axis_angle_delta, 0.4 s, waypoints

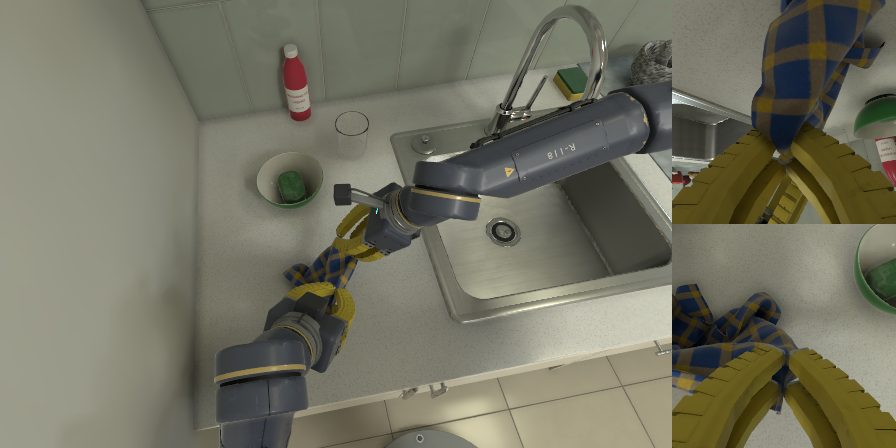R 608 52 132, 34 47 -82, 81 -58 0, 2. L 512 114 150, 46 -48 -74, 72 69 0, 0. Camera 319 165 719, 48 -16 -86, -38 -92 -4

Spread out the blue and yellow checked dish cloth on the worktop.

right position: 0.0 0.0 0.0; gripper: 0.5
left position: 0.0 0.0 0.0; gripper: 0.0
